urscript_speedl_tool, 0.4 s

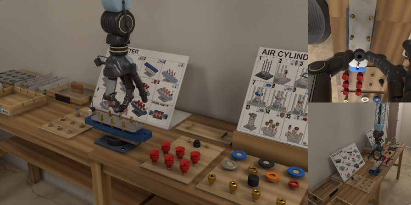R -116 443 1121, 0 100 0, 56 0 83, 19, tips 0 -23 176, 30 95 176, 0 20 178, -30 97 176. Base. Camera 1381, 0 36 93, 100 1 0

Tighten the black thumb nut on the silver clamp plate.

speedl(in_tool([0.138, 0.001, 0.001, 0.00, 0.00, -0.04]), a=5)
rq_move(247)
set_thumb([0.000, 0.000, 0.000])
set_index([0.000, 0.000, 0.000])
set_middle([0.000, 0.000, 0.000])
set_ring([0.000, 0.000, 0.000])
set_base([0.000, 0.000, 0.000])
